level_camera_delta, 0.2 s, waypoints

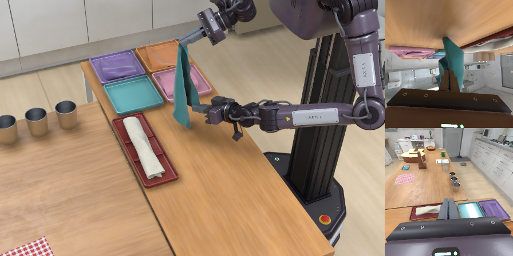R -1 1000 1513, -87 45 -21, -29 -11 95, 2. L 45 1230 1471, -77 33 54, -61 -14 -78, 2. Base. Camera 1339, 2 67 74, 100 -3 0

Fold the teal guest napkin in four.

R501504502494506495498 L508497488493486502499 B500500500
